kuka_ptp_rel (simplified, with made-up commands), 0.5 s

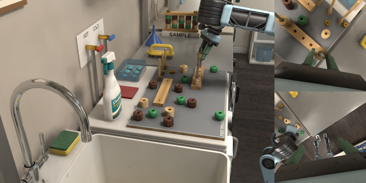R joints 132 20 -78 97 -69 106 -99, 428 -56 1174, 0 0 -100, 0 -100 0, 110. L joints 124 26 -109 111 77 -89 -45, 485 150 947, 27 30 -91, 76 -65 1, 36. Torso joints 438. Base. Camera -92 1441 1509, 53 -69 -48, -80 -59 -3

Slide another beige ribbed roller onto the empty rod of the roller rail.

R: PTP_REL {A1 0.03, A2 0.03, A3 0.03, A4 0.05, A5 0.02, A6 0.01, A7 0.03}
L: PTP_REL {A1 -4.32, A2 -0.90, A3 -2.23, A4 -1.39, A5 -4.63, A6 2.35, A7 1.55}
L: GRIP(26.5)
